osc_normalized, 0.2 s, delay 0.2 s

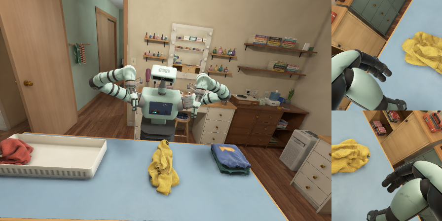R 433 -183 1151, -13 -5 -99, 93 35 -13, 44, tips 13 11 104, 18 67 105, 3 68 106. L 469 178 1152, -20 5 -98, -94 28 21, 44, tips 13 -11 105, 18 -67 105, 3 -68 105. Base. Camera 1262 -78 1514, -91 10 -41, 6 99 11

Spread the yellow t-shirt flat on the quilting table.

[-0.030, 0.000, 0.011, 0.000, -0.005, 0.000, -0.10, 0.000, 0.000, 0.000, 0.000, 0.000, 0.000, 0.000, 0.000, 0.000, -0.030, 0.001, 0.013, 0.000, -0.005, 0.000, -0.10, 0.000, 0.000, 0.000, 0.000, 0.000, 0.000, 0.000, 0.000, 0.000, 0.027, 0.000, 0.000]
